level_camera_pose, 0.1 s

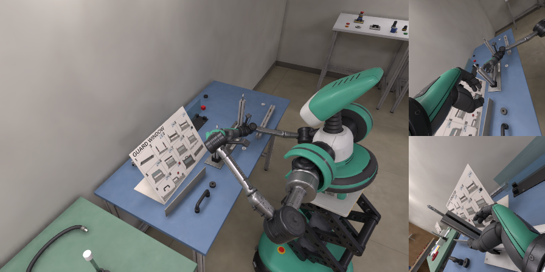R 73 909 1014, -48 -1 -88, -88 0 48, 48, tips 15 15 125, 24 78 126, 6 78 126, -10 40 66, -22 39 60. L 55 735 769, 2 98 22, -4 22 -97, 21, tips 15 -29 124, 23 -65 126, 7 -65 125, -10 -40 66, -22 -39 59. Base. Camera 1791, -1 65 76, 100 1 0
R518727504452499412412500548048t500500500i500500500m500500500r500500500l500500500 L514684442502598522496522403021t500500500i500500500m500500500r500500500l500500500 B500500500

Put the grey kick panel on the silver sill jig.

R527720509456508410410498544049r500500499 L502690444497599517521517404022t500501500
